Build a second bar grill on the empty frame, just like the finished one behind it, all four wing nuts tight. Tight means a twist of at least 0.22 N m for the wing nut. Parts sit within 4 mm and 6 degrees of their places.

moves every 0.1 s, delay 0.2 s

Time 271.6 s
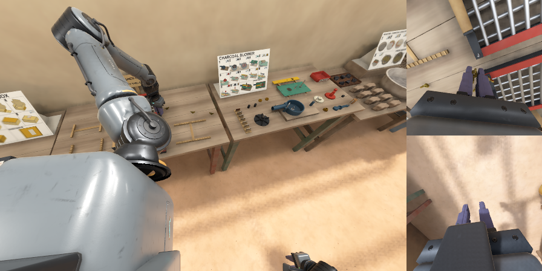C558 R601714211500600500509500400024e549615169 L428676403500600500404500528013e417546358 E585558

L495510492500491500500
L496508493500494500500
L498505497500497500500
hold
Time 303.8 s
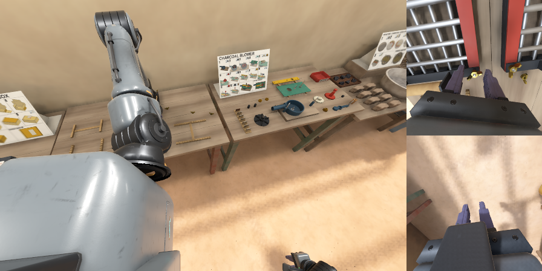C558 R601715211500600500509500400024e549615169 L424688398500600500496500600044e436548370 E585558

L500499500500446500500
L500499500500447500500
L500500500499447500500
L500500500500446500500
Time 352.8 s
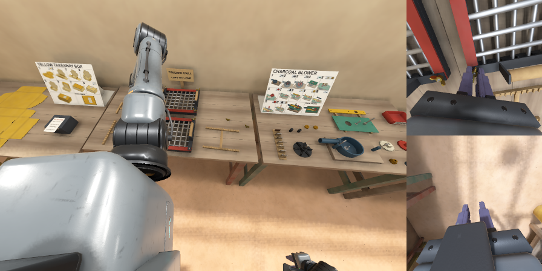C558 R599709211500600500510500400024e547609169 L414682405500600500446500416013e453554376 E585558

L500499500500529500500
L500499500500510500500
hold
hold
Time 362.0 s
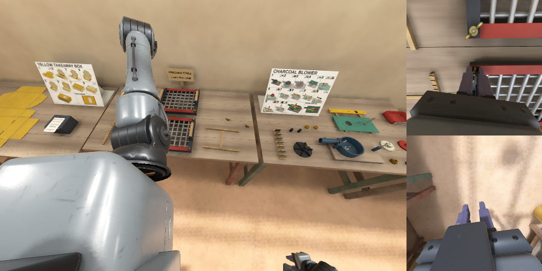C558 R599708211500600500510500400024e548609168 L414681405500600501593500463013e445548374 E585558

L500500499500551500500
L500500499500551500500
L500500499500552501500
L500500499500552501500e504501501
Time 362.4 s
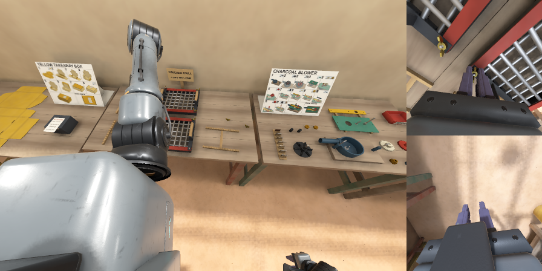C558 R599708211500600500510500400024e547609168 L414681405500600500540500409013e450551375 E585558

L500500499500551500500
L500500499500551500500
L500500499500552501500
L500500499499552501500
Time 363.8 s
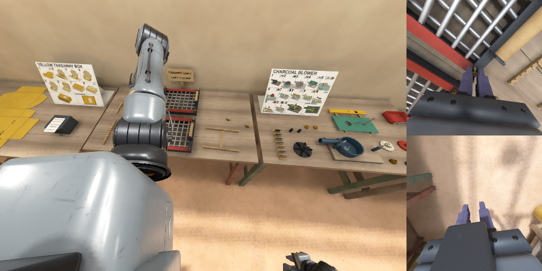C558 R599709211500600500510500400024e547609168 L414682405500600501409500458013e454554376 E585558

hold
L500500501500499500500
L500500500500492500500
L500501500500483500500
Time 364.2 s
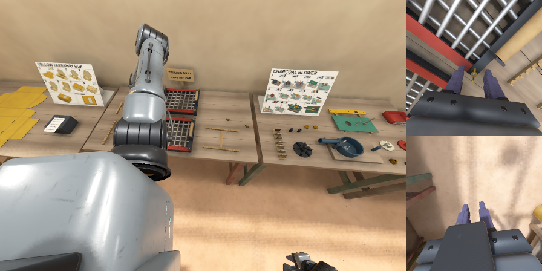C558 R599709211500600500510500400024e547609169 L414682405500600500410500457044e454554376 E585558

L500500500500467500500
L500500500500453500500
L500500500500448500500e493495498
L500500500500447500500
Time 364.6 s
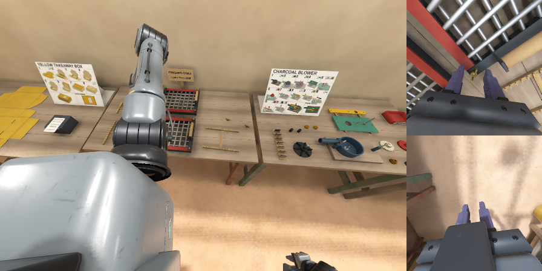C558 R599709211500600500510500400024e547609169 L414682405500600500425500434044e454554376 E585558

L500499500500446500500
L500499501500446500500
L500500501500446500500
L500500500500446500500
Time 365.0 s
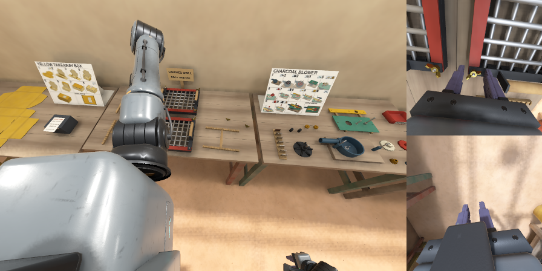C558 R599708211500600500509500400024e548609168 L414681405500600500486500401044e451551375 E585558

L500500500500447500500
L500500500500447500500e489494497
L500500500500446500500
L500500500501446500500
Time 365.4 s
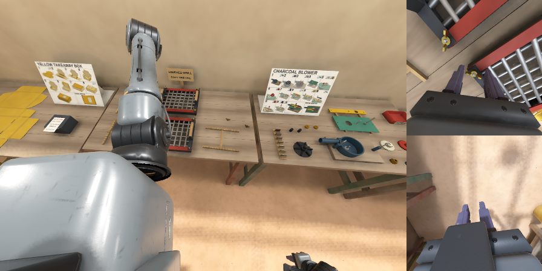C558 R599708211500600500510500400024e548609168 L414681405500600500563500422044e448550375 E585558

L500500500500447500500
L500500500500447500500
L500500500500446500500
L499500500500446500500
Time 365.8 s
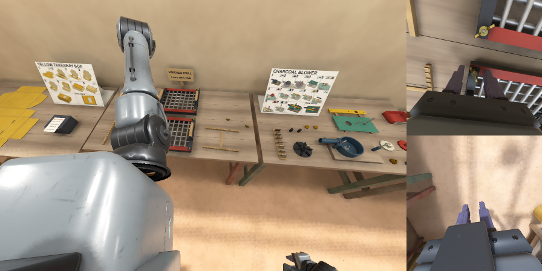C558 R599708211500600500510500400024e547609168 L414682405500600500600500503044e443548373 E585558

L500500500500446500500
L500499501500447500500e481496493
L500500501500447500500e479497492
L499500500500446500500
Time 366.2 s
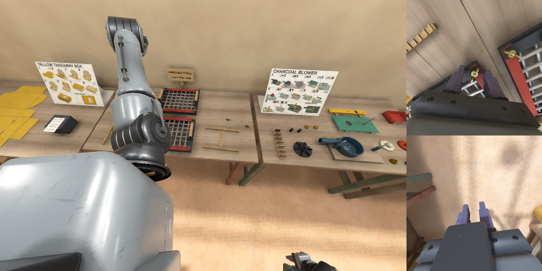C558 R599708211500600500510500400024e547609168 L413682405500600500573500568044e437546371 E585558

L500500500500446500500
L500500500500447500500
L501500500500447500500
L500500499500446500500
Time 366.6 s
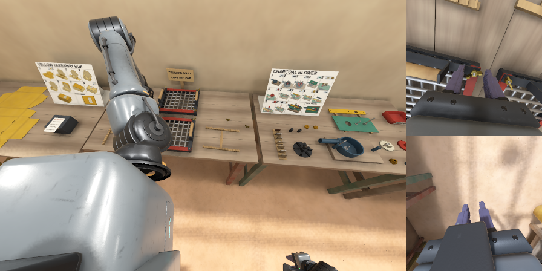C558 R599709211500600500510500400024e547609169 L413682405500600501500499600044e428546367 E585558

L500500499500446500500
L500500500500447500500
L501500500500447500500
L500500500500447499500
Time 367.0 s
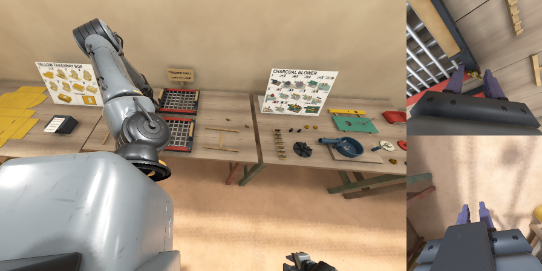C558 R599709211500600500510500400024e547609169 L414682404500600501420499560044e419547363 E585558

L499500500500447499500
L500500500500450500500
L501500500500469500500
L500500500500489500500
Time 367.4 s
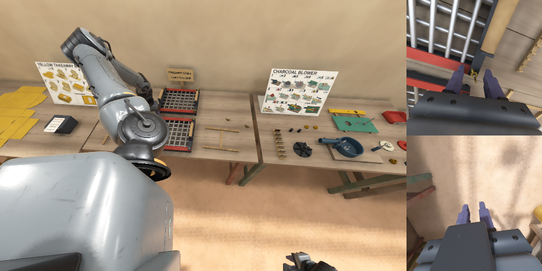C558 R599709211500600500510500400024e547609169 L414682404500600501401500484044e410552358 E585558

hold
L500500500500501500460
L500500500500501500460
L500500500500500500460
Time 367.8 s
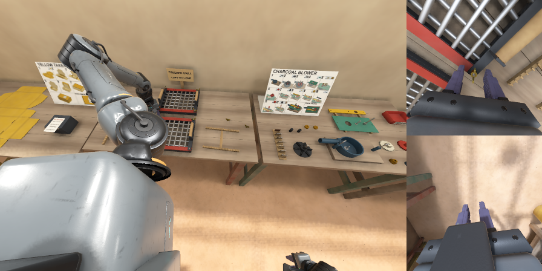C558 R599709211500600500510500400024e547609169 L414682404500600501410500457044e407554356 E585558

hold
L500500500500500500460
L500500500500500500473
hold
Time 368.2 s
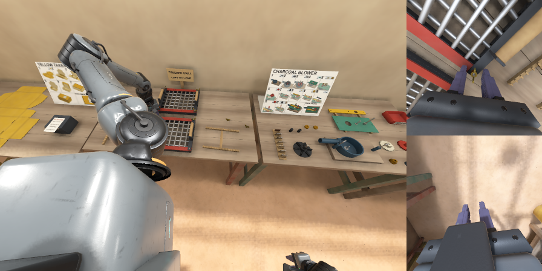C558 R599709211500600500510500400024e547609169 L414682405500600501410500457035e408554356 E585558

hold
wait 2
L500500500500522500500
L500500500499544500500
L500500500499551500500
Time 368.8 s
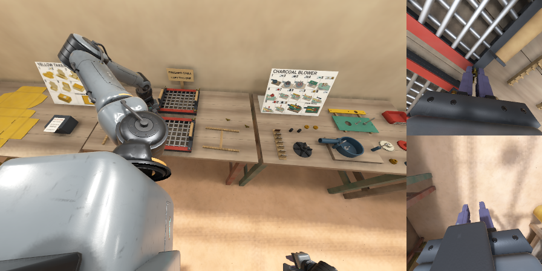C558 R599709211500600500510500400024e547609169 L414682405500600501410500457013e408554356 E585558

L501500500500551501500
L501500500500552501500
L501500500500552500500
L501500500500551500500
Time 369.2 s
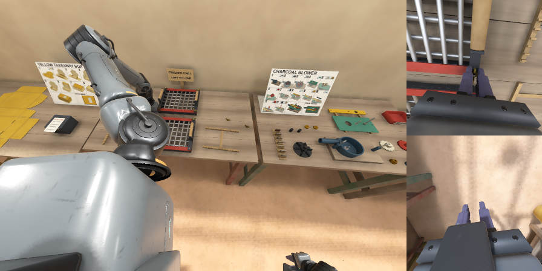C558 R599709211500600500510500400024e547609169 L414682404500600500404500527013e415549361 E585558

L501500500500551500500
L501500500500551500500
L501499500500551500500
L501499500500552500500
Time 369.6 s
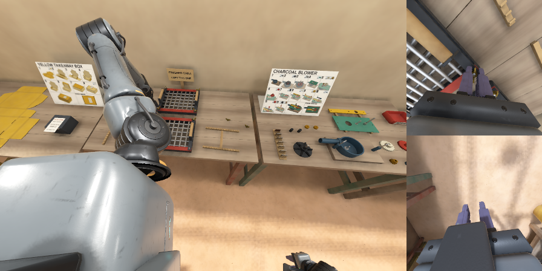C558 R599709211500600500510500400024e548609169 L413682405500600500451500587013e423546365 E585558

L501499499500552500500
L501499499500551501500
L501499499500551501500
L501500499499551500500
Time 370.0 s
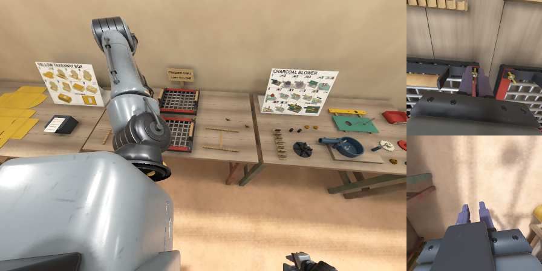C558 R599709211500600500510500400024e547609169 L413682405500600500527499596013e432546369 E585558

L501500498499552500500
L501500498499552500500
L500500498499551500500
L500500498499551500500
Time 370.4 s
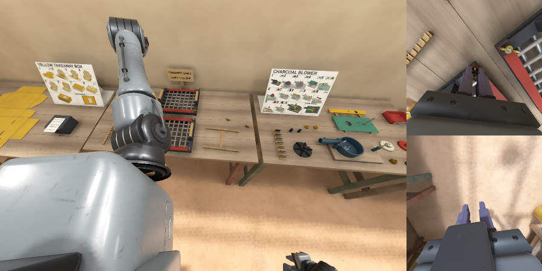C558 R599709211500600500510500400024e547609168 L413682405500600501587500549013e440547372 E585558

L500500498500551500500
L500500498500551501500
L500499498499552501500
L500499498499552501500
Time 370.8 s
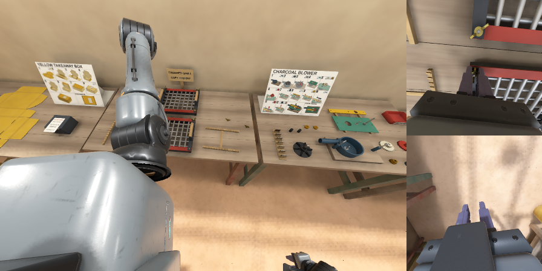C558 R599709211500600500510500400024e547609168 L414682405500600501596500473013e445550374 E585558

L500499499499551500500
L500499499499551500500
L499499499500552500500
L499499499500552501500
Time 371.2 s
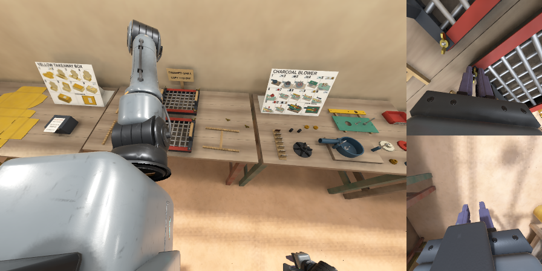C558 R599709211500600500510500400024e547609168 L414682405500600500549500413013e450552375 E585558

L499499499500551501500
L499499499500551501500
L499499500500551501500
L499499500499551500500
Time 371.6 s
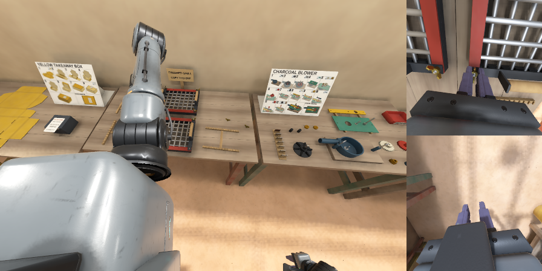C558 R599709211500600500510500400024e547609169 L414682405500600501473501404013e452553376 E585558

L499499500499548500500
L499499500500530501500
L499499500500511501500
hold
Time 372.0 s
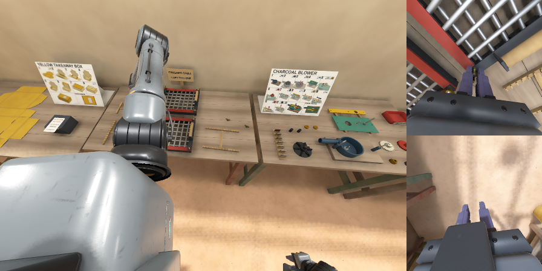C558 R599709211500600500510500400024e547609169 L414682405501600500414501449013e454555376 E585558

hold
L499499500500499500531
hold
hold
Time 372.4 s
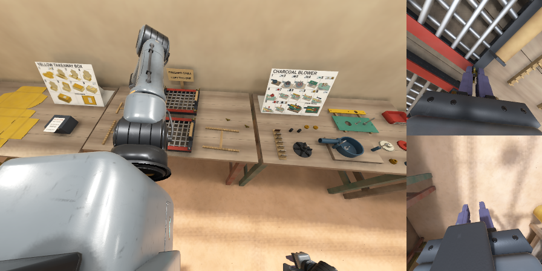C558 R599709211500600500510500400024e547609169 L414682405500600500409500457013e455555376 E585558

hold
hold
L501500501
hold
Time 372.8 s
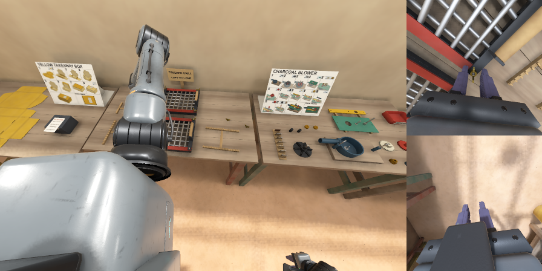C558 R599709211500600500510500400024e547609169 L414682405500600500410500457029e455555376 E585558

hold
L500500500500499500500
L500500500500493500500e497497499
L501501500500483500500
L501501500500467500500
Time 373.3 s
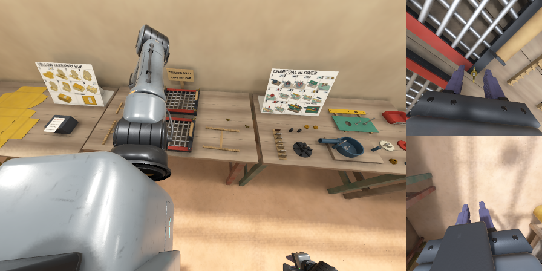C558 R599709211500600500510500400024e547609169 L414682405500600500410500456044e455555376 E585558

L500500499500453500500
L500499500500448500500
L500499500500447500500
L500500500500446500500
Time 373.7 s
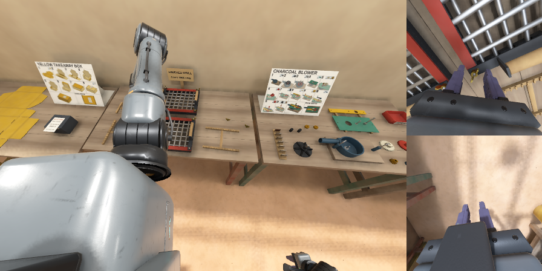C558 R599708211500600500510500400024e547609168 L414682405500600500440500420044e453553376 E585558

L500500500500446500500
L500500500500446500500e491494498
L499500499500447500500
L500500499500447500500
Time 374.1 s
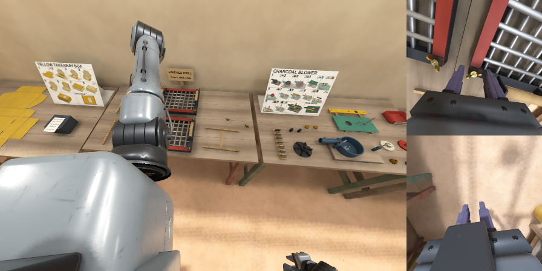C558 R599708211500600500510500400024e547609168 L414682405500600500517500401044e451552376 E585558

L500500500500446500500
L500500501500446500500
L500500500500446500500
L499500500500446500500e487494496
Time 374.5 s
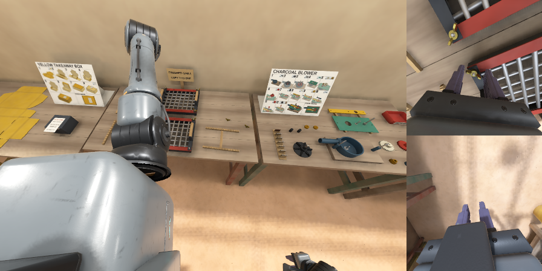C558 R599712209500600500509500400024e547613167 L415686404500600500577500436044e448554374 E585558

L500500500500447500500e485494495
L500500500500447500500
L500500500500446501500
L500499500500446501500
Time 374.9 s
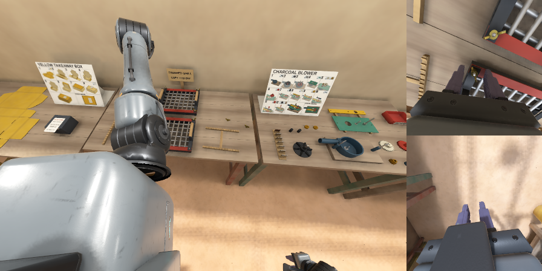C558 R599712209500600500509500400024e547613167 L414686404500600500597500523044e443552372 E585558

L501500500500447500500
L500500501500447500500
L499500501500446500500
L500500500500446500500
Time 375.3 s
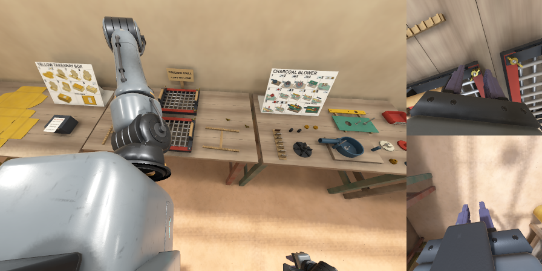C558 R599708211500600500510500400024e547609168 L414682405500600500549500587044e436546371 E585558

L500500500500447500500
L500500500500447500500
L500500500500447500500
L500499500500447500500
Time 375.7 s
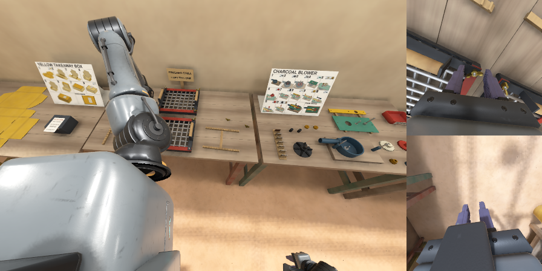C558 R599709211500600500510500400024e547609168 L414682405500600500470500595044e427546367 E585558

L500499500500447500500
L500500500500446500500
L500500500500446500500
L500500500500447500500
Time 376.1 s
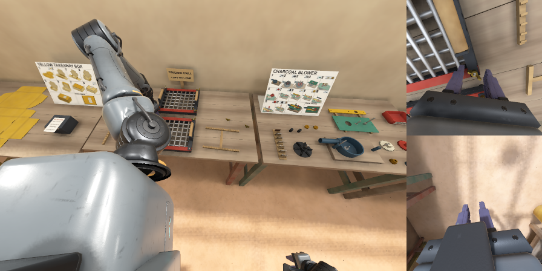C558 R599709211500600500510500400024e547609168 L414682404500600500410500544044e418548363 E585558

L500500500500451500500e478515486
L500500500500469500500e484512490
L500500500500489500500
L500500500
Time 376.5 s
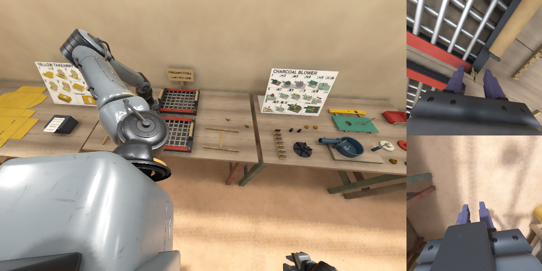C558 R599709211500600500510500400024e547609168 L414682405500600500406500466044e409553357 E585558

L500500500500501500460
L499500500500501500460
L500500500500500500460
hold
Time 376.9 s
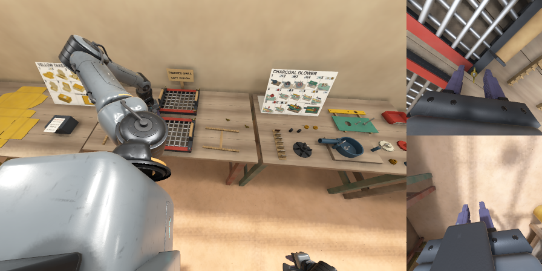C558 R599712210500600500509500400024e547613168 L415686404500600500410500457044e408558356 E585558

L500500500500500500461
L500500500
hold
hold
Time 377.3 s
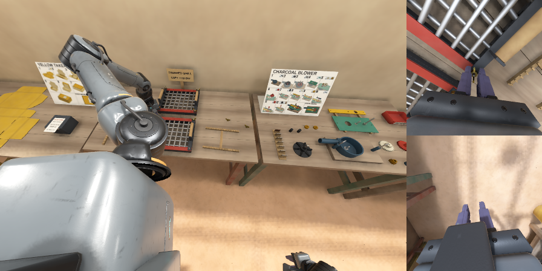C558 R599712209500600500509500400024e547613168 L415686404500600500409500458014e408558356 E585558

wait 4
L499500500500522500500
L499500500500544500500
L500500500500551501500
L500500500500552501500
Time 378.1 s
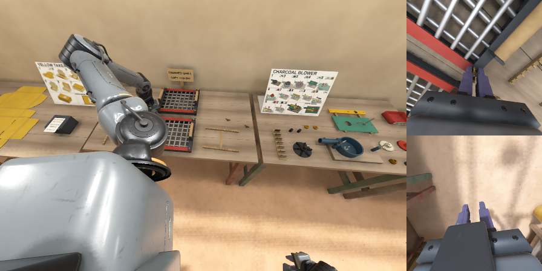C558 R599712209500600500509500400024e547613168 L415686404500600500405500470013e409557356 E585558

L500500500500552500500
L500500500500550501500
L500500500500485500500
hold
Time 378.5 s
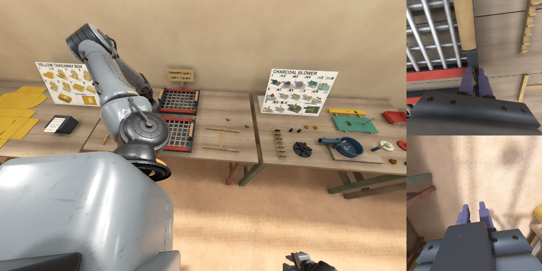C558 R599712209500600500509500400024e547613168 L415686404500600500411500545013e417552361 E585558

hold
hold
hold
L500500499500502500500
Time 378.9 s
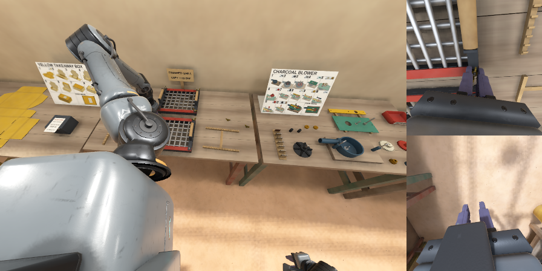C558 R599712209500600500509500400024e547613168 L415686404500600501406500533013e415553360 E585558

L500500499500505500500
L500500499500507500500
L500500499500508500500
L500500500500508500500
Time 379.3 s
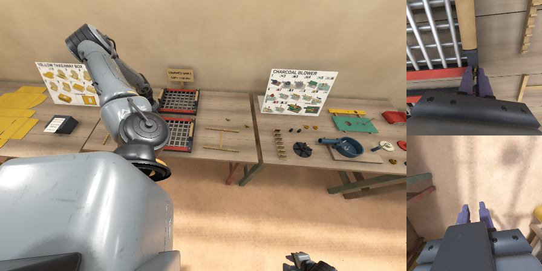C558 R599712209500600500509500400024e547613167 L415686404500600501407500536013e415553360 E585558

L501500500499507500500
L500500500500507500500
L500500500500507500500
L500500500500507500500
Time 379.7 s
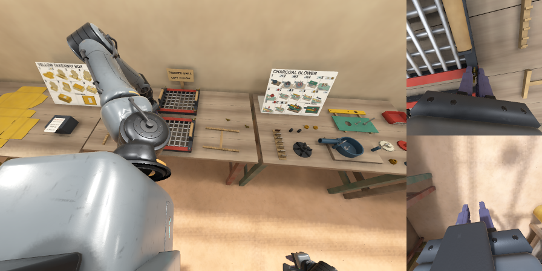C558 R599712209500600500509500400024e547613168 L415686404501600501411500545013e417552361 E585558

L500500500500507500500
L500501500500507500500
L500501500500507500500
L500501500500507500500
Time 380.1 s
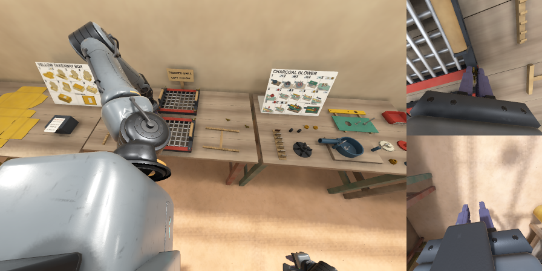C558 R599712209500600500509500400024e547613168 L414686404501600501416500554013e418552362 E585558

L500501500500507500500
L500500500500508500500
L500500500500508500500
L500500500500506500500
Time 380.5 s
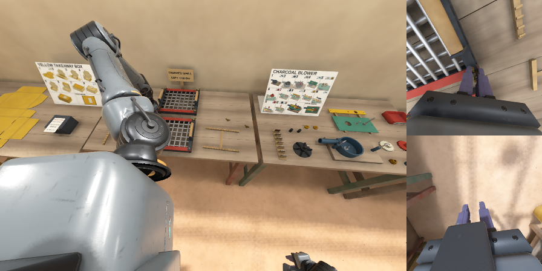C558 R599712209500600500509500400024e547613168 L415686404501600500422500562013e419552362 E585558

L500500500500498500500
hold
hold
hold
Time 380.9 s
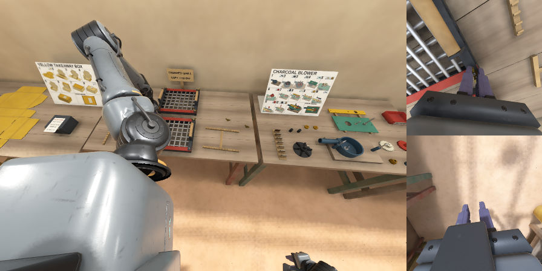C558 R599712209500600500509500400024e547613168 L415686404501600500425500566013e419551362 E585558

hold
L500500500500501500500
L500500500500502500500
L500500500500504500500
L500500500500505500500
L500500500500505500500
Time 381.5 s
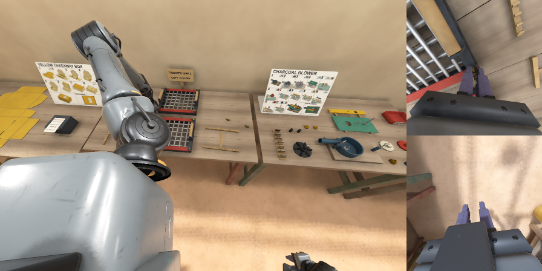C558 R599712209500600500509500400024e547613168 L415686404501600500425500566013e419551362 E585558

L500500500500505500500
L500500500500504500500
L500500500500503500500
hold
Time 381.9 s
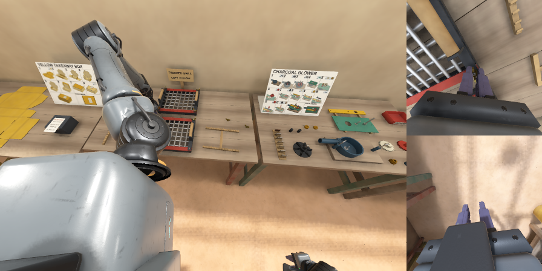C558 R599712209500600500509500400024e547613168 L414686404501600500428500570013e420551363 E585558

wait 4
L500500500500502500521
hold
hold
L500500500500501500500
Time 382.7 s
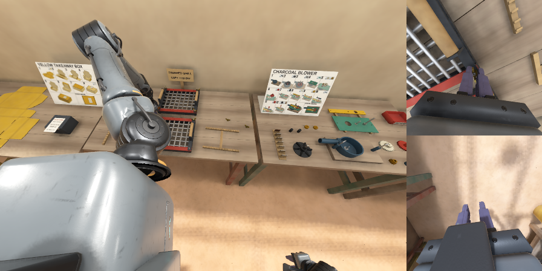C558 R599712209500600500509500400024e547613168 L414686404501600500429500571013e420551363 E585558

hold
hold
L500497500
L500492501
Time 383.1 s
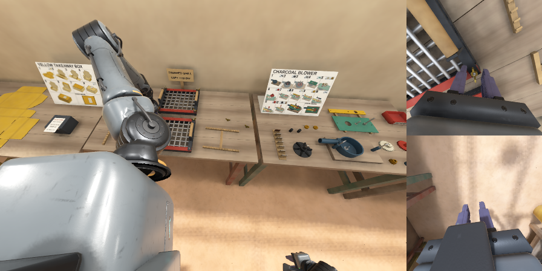C558 R599712209500600500509500400024e547613168 L415686404501600500430500571034e420551363 E585558

L500485501
L501478500
L500477499
L500483499
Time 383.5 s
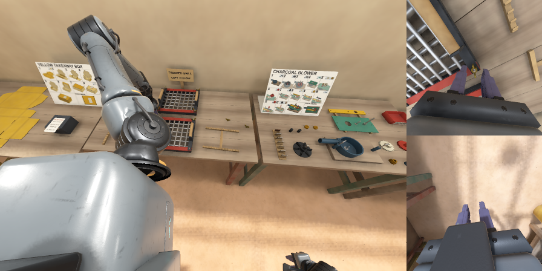C558 R599712209500600500509500400024e547613168 L415681404501600500430500572034e420548362 E585558

L500491500
L500496500
L500499500
hold
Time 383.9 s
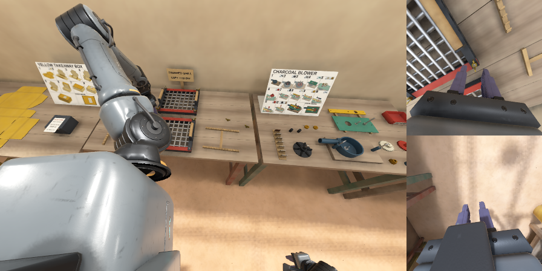C558 R599712209500600500509500400024e547613168 L415675404501600500430500572034e419542359 E585558

hold
L504498500500502500500
L509495501500504500500
L518489503500507500500
L527485504500510501500
